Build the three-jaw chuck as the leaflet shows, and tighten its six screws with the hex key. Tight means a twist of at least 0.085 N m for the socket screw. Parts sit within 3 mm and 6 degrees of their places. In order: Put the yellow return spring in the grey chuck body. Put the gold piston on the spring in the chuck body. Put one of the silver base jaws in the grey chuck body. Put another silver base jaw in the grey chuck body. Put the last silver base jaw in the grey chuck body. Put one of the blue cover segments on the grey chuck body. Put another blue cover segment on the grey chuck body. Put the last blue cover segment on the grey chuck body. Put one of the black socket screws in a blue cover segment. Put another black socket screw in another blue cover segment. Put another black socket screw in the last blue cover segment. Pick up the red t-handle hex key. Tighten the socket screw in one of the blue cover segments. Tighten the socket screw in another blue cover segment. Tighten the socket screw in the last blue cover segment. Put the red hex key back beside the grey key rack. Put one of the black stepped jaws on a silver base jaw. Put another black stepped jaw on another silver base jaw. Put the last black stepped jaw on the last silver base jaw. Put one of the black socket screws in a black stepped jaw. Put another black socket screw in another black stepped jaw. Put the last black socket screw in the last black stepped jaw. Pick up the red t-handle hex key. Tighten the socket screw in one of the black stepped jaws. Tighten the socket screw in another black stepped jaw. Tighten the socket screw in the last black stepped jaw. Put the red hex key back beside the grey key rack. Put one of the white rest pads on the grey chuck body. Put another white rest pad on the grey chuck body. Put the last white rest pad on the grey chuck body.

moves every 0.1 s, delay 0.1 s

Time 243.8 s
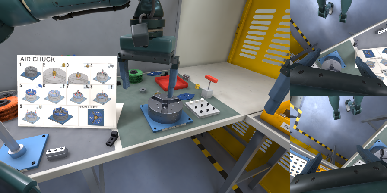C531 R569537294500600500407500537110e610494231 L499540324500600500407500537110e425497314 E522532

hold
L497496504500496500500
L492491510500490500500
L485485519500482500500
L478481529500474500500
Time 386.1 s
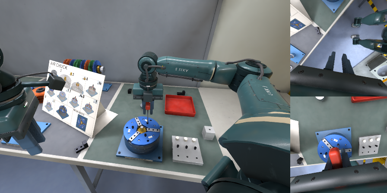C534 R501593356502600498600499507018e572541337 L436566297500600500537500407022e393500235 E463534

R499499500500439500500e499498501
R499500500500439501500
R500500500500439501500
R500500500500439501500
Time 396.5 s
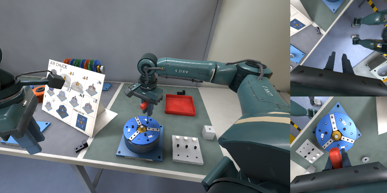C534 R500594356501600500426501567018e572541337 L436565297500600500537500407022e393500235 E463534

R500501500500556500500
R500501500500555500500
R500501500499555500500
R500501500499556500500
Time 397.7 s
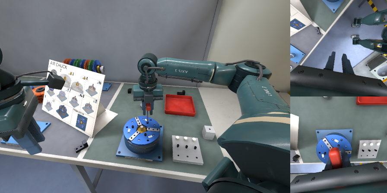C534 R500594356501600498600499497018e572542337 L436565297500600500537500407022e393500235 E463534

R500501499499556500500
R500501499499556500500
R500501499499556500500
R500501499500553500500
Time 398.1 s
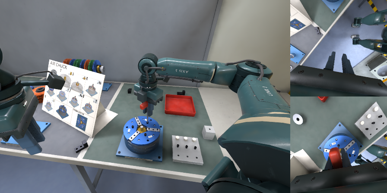C534 R500594356501600498566498425018e572541337 L436565297500600500537500407022e393500235 E463534

R500500499500533500500
R500498500499513500500
R500496500
R500495499499496500500
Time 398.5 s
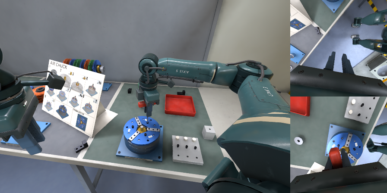C534 R500594356500600498532498405018e573542336 L436565297500600500537500407022e393500235 E463534

R500496499500475500500e499496501
R500499501500453500500e499496501
R500500501500442501500
R500500500500440501500
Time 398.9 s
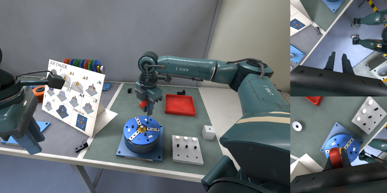C534 R500593356501600497570498429018e572540337 L436565297500600500537500407022e393500235 E463534

R500499500501440500500
R500500500501440500500
R499500501500440500500
R499500501500440501500e499497501
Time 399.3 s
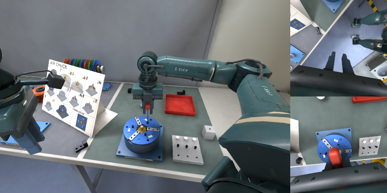C534 R500593356502600498600498509018e572541337 L436565297500600500537500407022e393500235 E463534

R500500500500440501500
R500499499500439501500
R500500500500439500500
R499500500500439500500
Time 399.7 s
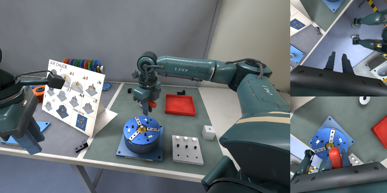C534 R500593356502600499557500582018e572541337 L436565297500600500537500407022e393500235 E463534

R499500500500439500500
R500500499500439500500e501497500
R500500500500439500500
R500499500500439501500
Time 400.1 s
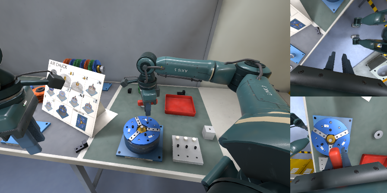C534 R500593356502600500473500596018e571541337 L436565297500600500537500407022e393500235 E463534

R500500500499439501500
R501500500500440500500
R501500500500440500500
R500500499500439500500e502497500
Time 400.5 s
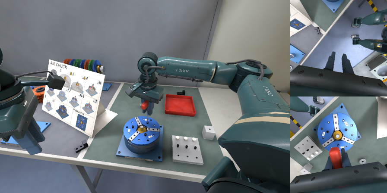C534 R500593356501600500405500530018e572542337 L436565297500600500537500407022e393500235 E463534

R500500499500440500500
R500500500500439500500
R500500500500439501500
R500500500500443501500
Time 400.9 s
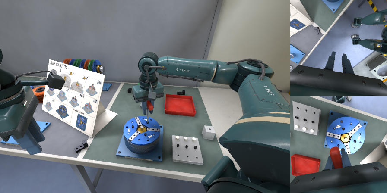C534 R500593356500600500416500446018e573541336 L436565297500600500537500407022e393500235 E463534

R500501500500463500500
R499503500
R499505500
R500506500
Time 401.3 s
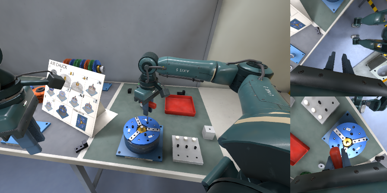C534 R500593356500600500438500422018e573541337 L436565297500600500537500407022e393500235 E463534

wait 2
R500504500
R500502500
R499501500
R499500500
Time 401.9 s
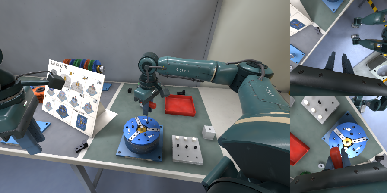C534 R500593356500600500438500422018e573541337 L436565297500600500537500407022e393500235 E463534

hold
R499502499
R499504499
R499506499
R499506500499500501500
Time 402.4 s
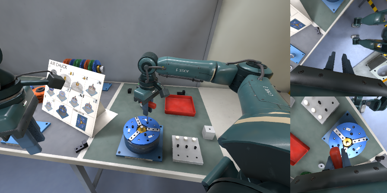C534 R500593356501600500438500422018e572541337 L436565297500600500537500407022e393500235 E463534

hold
R500506500
hold
hold
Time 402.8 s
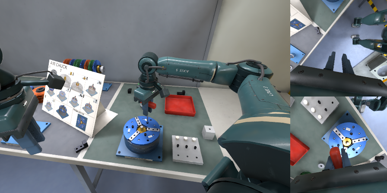C534 R500593356500600500438500422018e573541337 L436565297500600500537500407022e393500236 E463534

R500502500
R500498499
R500494499
R500490499
R500489499
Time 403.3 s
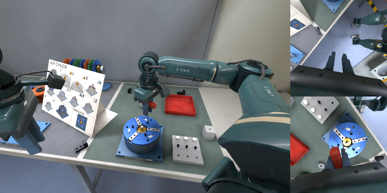C534 R500592356500600499438499422018e573541336 L436565297500600500537500407022e393500235 E463534

R500492501
R500496501
hold
hold
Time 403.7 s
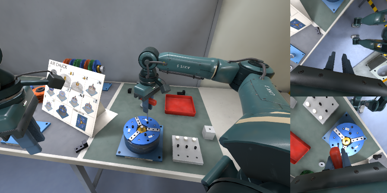C534 R500589356500600499438499422018e573540337 L436565297500600500537500407022e393500235 E463534

R500502500500502500500
R500505501500504500500
R500506501500505501500
R500507500501505501500
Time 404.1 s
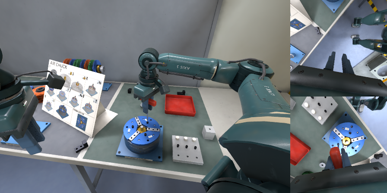C534 R500590356500600499435499424018e573541337 L436565297500600500537500407022e393500235 E463534

R500507500
R500508500500501500500
hold
R500503500
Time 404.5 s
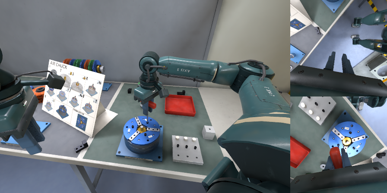C534 R500593356499600500432499427018e573542336 L436565297500600500537500407022e393500235 E463534

hold
hold
R500501500500524500500e499496501
R499501500500548500500
R499501500500559500500
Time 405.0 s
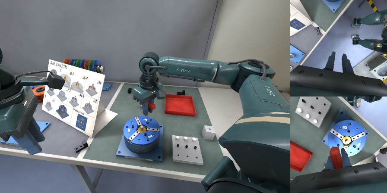C534 R500593356499600500412499453018e573541336 L436565297500600500537500407022e393500235 E463534

R499501500500560500500
R499501501500559500500
R500501501500560500500
R500501501500560501500e499497501
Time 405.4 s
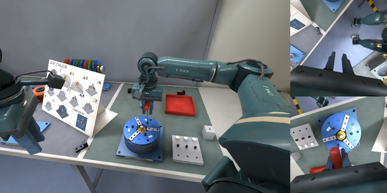C534 R500593356501600501404501526018e572541337 L436565297500600500537500407022e393500235 E463534

R500501501500560501500
R500501501500560500500
R500501501500560500500
R500501501500561500500
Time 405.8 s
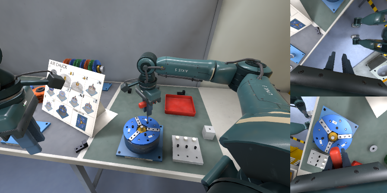C534 R500593356502600501458500591018e572541337 L436565297500600500537500407022e393500235 E463534

R500501501500560500500
R500501501500560500500
R500501501500560500500e501499500
R500501501501560500500
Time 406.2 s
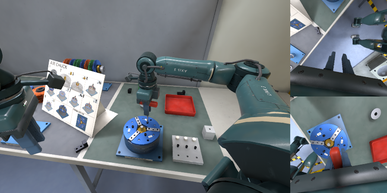C534 R500593357503600499552500585018e571541337 L436565297500600500537500407022e393500235 E463534

R500502500501560500500
R501502500500560500500
R501502501500559500500
R500502500500560500500e501498500
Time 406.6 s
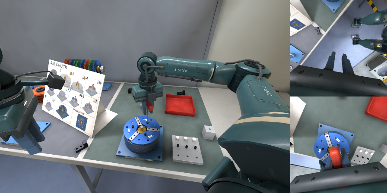C534 R500593357502600498596499526018e572541337 L436565297500600500537500407022e393500235 E463534

R500502500500561499500
R500502500500560500500
R501502500500559500500
R501502500500560500500
